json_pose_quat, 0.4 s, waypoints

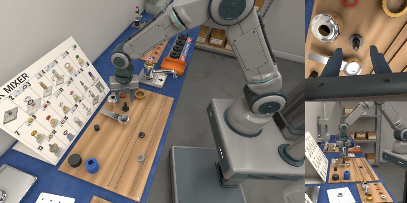R 576 -76 69, 0 0 -100, -98 -21 0, 48. Camera 499 431 641, -6 -66 -75, -100 -1 9
{"arm": {"position": [0.576, -0.076, 0.069], "rotation": [0.002, -0.778, 0.628, 0.002], "gripper": 0.048}}

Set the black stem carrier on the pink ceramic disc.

{"arm": {"position": [0.576, -0.077, 0.013], "rotation": [-0.002, -0.776, 0.631, -0.001]}}
